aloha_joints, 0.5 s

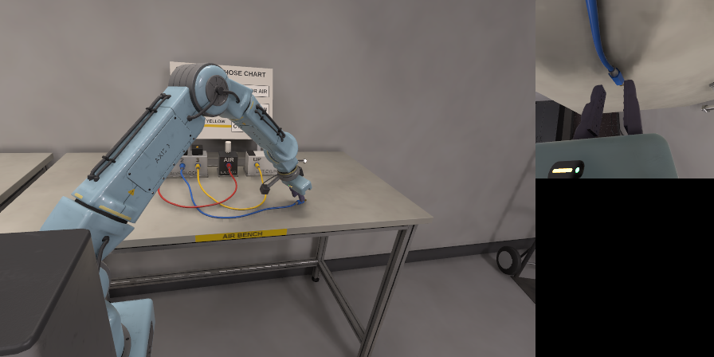R joints 44 45 -11 85 -7 29 11, 469 -531 36, 18 -41 -89, 92 38 1, 26. Torso joints 471. Base. Camera -322 -207 472, 88 -25 -42, -23 -97 8
[0.762, 0.787, -0.190, 1.484, -0.127, 0.498, 0.190, 0.35, 0.471, 0.000, 0.000, 0.000]

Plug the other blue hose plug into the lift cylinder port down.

[0.779, 0.837, -0.182, 1.456, -0.114, 0.469, 0.192, 0.02, 0.471, 0.000, 0.000, 0.000]
